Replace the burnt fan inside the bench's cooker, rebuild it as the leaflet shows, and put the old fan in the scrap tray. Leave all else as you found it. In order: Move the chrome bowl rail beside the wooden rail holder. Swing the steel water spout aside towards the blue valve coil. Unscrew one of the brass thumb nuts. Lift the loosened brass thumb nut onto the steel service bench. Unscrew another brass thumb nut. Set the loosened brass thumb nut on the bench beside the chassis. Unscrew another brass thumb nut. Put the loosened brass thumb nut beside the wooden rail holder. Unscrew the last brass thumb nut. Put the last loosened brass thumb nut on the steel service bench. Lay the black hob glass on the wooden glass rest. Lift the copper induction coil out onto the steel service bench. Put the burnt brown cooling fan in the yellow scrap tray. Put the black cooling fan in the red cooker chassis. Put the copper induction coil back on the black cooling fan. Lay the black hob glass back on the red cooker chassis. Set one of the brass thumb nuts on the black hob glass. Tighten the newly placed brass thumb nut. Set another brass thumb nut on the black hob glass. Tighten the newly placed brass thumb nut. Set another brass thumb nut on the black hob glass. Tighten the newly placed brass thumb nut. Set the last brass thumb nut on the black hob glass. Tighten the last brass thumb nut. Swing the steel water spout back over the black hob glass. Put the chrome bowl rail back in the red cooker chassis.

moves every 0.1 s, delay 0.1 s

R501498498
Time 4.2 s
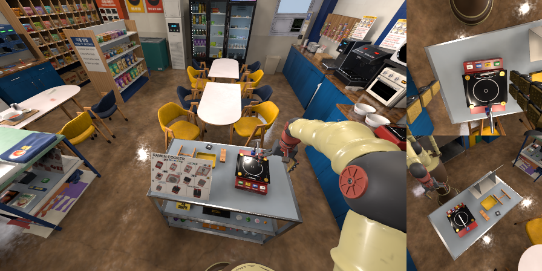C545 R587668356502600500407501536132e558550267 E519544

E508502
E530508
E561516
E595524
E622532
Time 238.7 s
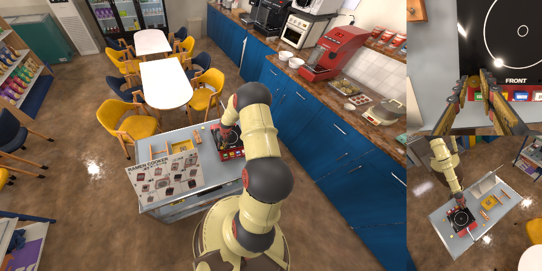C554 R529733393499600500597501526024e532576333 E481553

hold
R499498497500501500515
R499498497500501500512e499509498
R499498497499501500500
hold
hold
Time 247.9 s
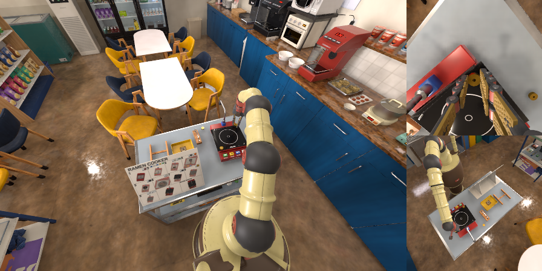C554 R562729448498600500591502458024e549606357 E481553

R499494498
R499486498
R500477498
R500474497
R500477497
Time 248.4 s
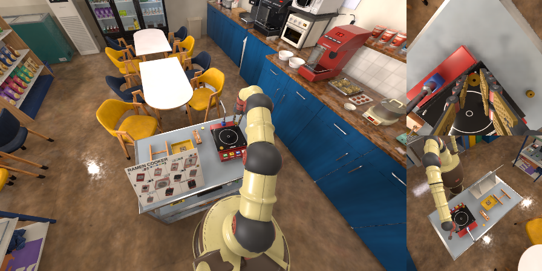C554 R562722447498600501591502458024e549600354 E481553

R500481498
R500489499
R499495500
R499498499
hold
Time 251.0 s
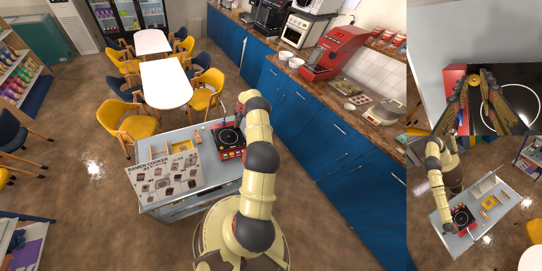C554 R563732447499600502500502400024e550607357 E481553

R500500497500559500500
R500500497500559500500
R500500497500559500500
R500500497500559500500
R500500496500559500500
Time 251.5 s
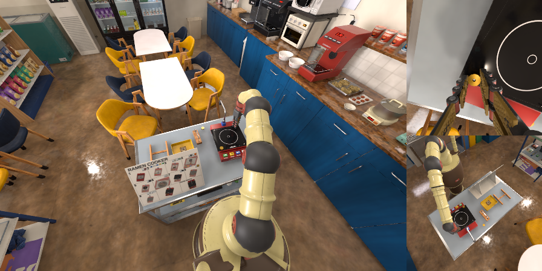C554 R563732446501600501411502455024e549607357 E481553

R500500496500559500500
R500500496500559500500
R499500496500559500500
R499500496500559501500
R499500496500559501500
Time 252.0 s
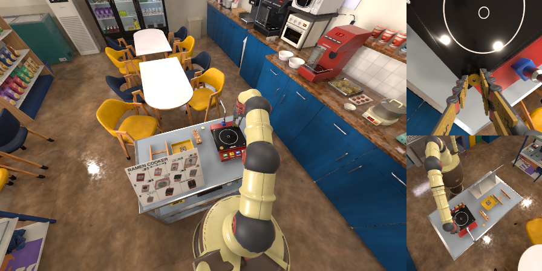C554 R562732446502600500420502560024e549607357 E481553

R499500496500559500500
R499500496500559500500
R498500497500560501500
R499500497500560501500
R499499497500559500500
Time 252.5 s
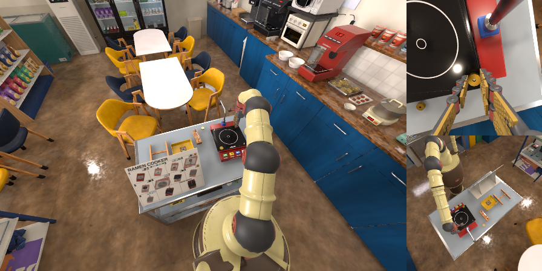C554 R561732447500600499520501598024e549607357 E481553

R499499497500559500500
R499499497500559500500
R499499497500559500500
R499500498500555500515
R499500498500534500509
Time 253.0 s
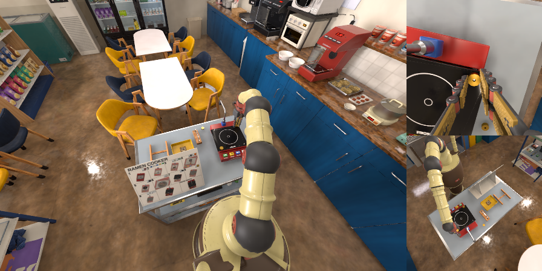C554 R562732448499600500596501526024e549607357 E481553

R500500498500512500500
hold
R500499498
hold
R499497498500496500510
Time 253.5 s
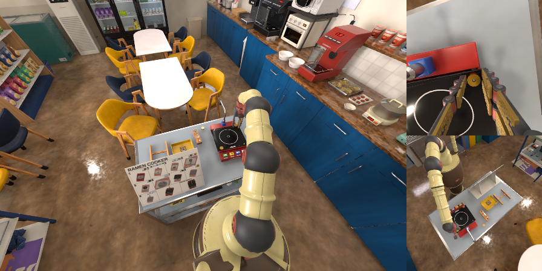C554 R563733447499600500600501506033e549607357 E481553

R499497498500475500500
R499497499500453500500
R499498499500443500500
R499499498500442500500
R499498498500442500500
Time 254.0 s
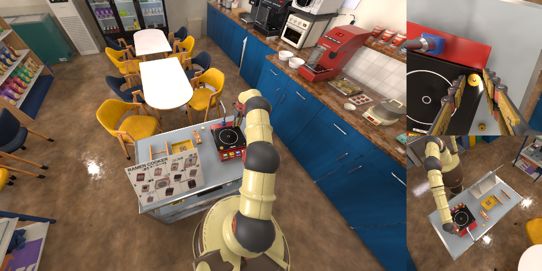C554 R562733447499600498573502569043e549607357 E481553

R499498499500441500500
R499498499500441500500
R499498498500442500500
R499498498500442500500
R500498498500442500500
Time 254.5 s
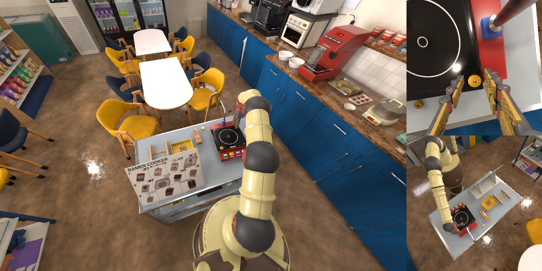C554 R561732447501600499471502596043e549607357 E481553

R500499498500441500500
R500498499500441500500
R499498498500442500500
R499498498500442500500
R499499498500442500500
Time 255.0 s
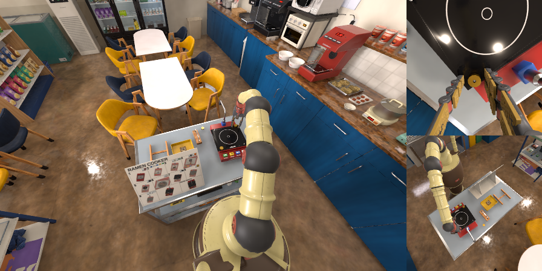C554 R562733446501600500401501517043e549607357 E481553

R499498499500442500500
R499498498500441500500
R500498498500441500500
R500498498500442500500
R499497499500442500500
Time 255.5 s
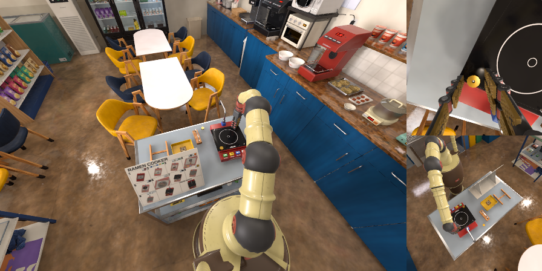C554 R563733446500600501441501419043e549607357 E481553

R499497499501442500500
R499498499501442500500
R499498498500441500500
R499498498500441500472
R500498498500442500500
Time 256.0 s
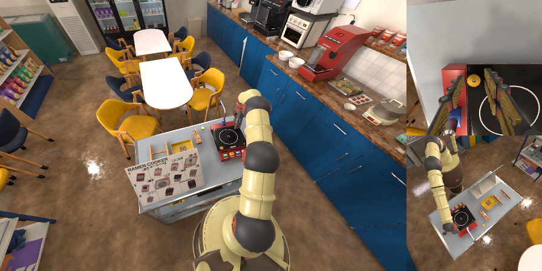C554 R563733447499600501546501411043e549607357 E481553

R500498498500446500500
R499498498501466500500
R499497499501488500500
hold
hold
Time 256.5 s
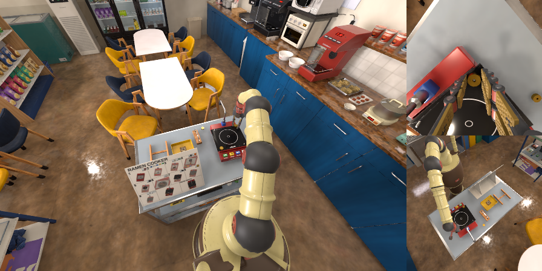C554 R563733447499600501590502456026e549607357 E481553

Re499514502
hold
hold
hold
R500498498500525500500
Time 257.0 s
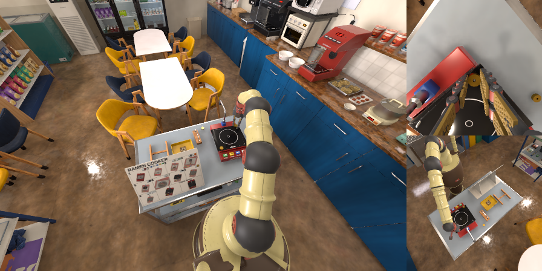C554 R563733447498600500590502456025e549608357 E481553

R500498498500549500500
R500498498500558500500
R500498498500559500500
R500498497500559500500
R500498497500558500500
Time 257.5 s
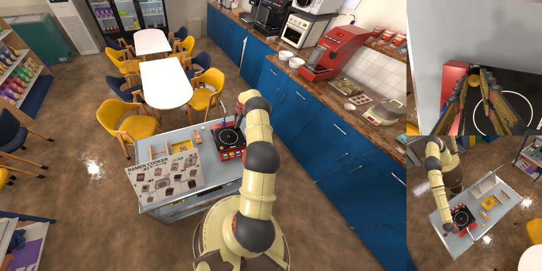C554 R563733447499600502519502402024e549607357 E481553

R500498496499558500500
R500498496499559500500
R500498496500559500500
R500498496500559500500
R500498496499559500500
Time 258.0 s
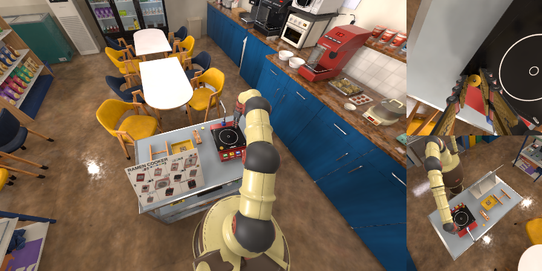C554 R563733445501600502421502439024e549607356 E481553

R499498495499558500500
R499498495499558500500
R498498496499559501500
R498498496500559501500
R498498496500559501500
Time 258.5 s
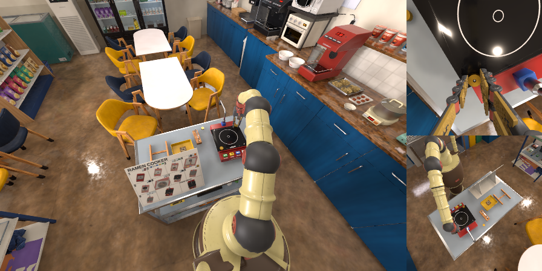C554 R562733445502600500410502543024e549607356 E481553

R498498497499559500500
R499498497499558500500
R498498497500558500500
R498498497500559500500
R499497497500559500500
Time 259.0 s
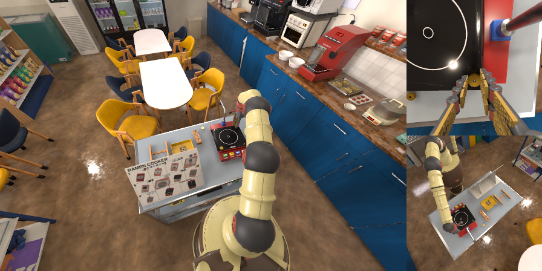C554 R561733447501600499498501600024e549607357 E481553

R499497497500559501500
R499497497500559500500
R499497497500558500500
R499497498500558500500
R500497498500555500514
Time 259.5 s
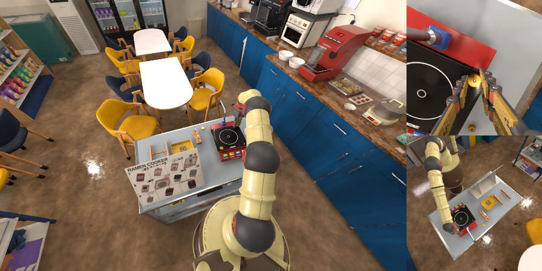C554 R562733447499600499589501547024e549607356 E481553

R500497498500534500509
R500497497500512500500
hold
hold
hold
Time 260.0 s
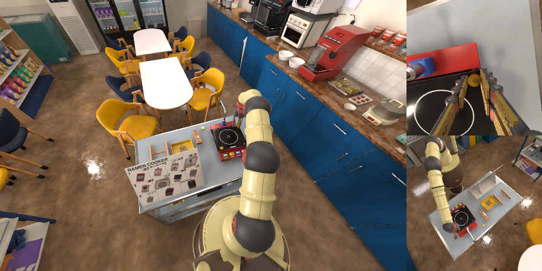C554 R563733447498600500600502506033e549607357 E481553

R499498499500496500506
R499499500500475500500
R499499499500453500500
R499499498500444500500
R499498498500442500500
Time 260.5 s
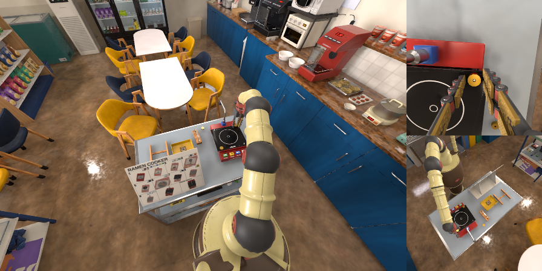C554 R562733447499600499586502551043e549608357 E481553

R499498498500441500500
R500498498501441500500
R500498498500442500500
R500497498500442500500
R499497499500442500500
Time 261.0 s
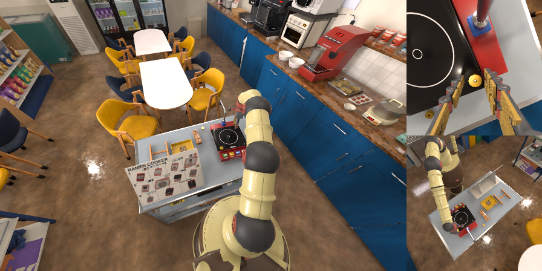C554 R561733447500600498493502600043e549607357 E481553

R499498498500442500500
R499498498500441500500
R499498498500441500500
R499498498500442500500
R499498498500442500500
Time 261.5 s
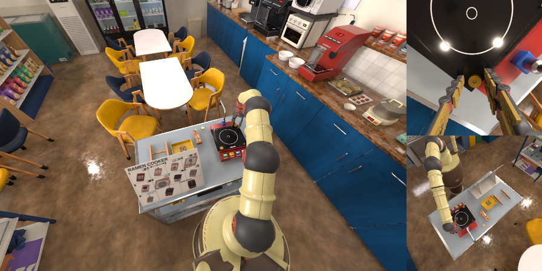C554 R561733445501600500407501538043e549607357 E481553

R499498499500442500500
R500498499500441500500
R500498499500441500500
R499498499501442500500
R499498499501442500500
